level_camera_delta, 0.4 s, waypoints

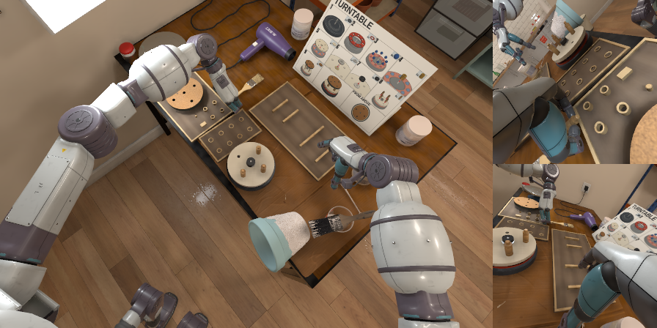R 252 828 298, -17 98 -4, -21 0 98, 85, tips 21 -14 152, 21 130 153, 9 54 93. L -70 940 594, 17 98 12, -59 0 81, 4, tips 24 -40 134, 27 -75 136, 9 -54 93. Base. Camera 1695, -1 94 34, 100 1 0

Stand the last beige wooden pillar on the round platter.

R500500500t500500501i500500500m500500500 L499501500500500500496t501497497i501505497m500501496 B500500500
